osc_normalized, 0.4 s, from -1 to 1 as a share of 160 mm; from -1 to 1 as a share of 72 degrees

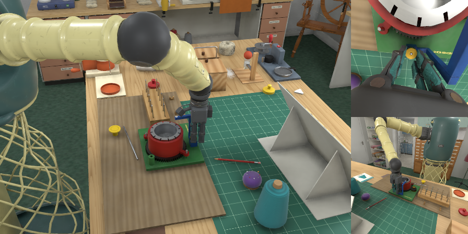R 700 -332 72, -1 0 -100, 36 93 0, 24. Base. Camera 218 -1276 919, 31 75 -58, 92 -38 0

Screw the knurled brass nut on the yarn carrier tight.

[-0.020, -0.026, 0.000, 0.001, 0.000, -0.286, 0.66, 0.000, 0.000, 0.000]
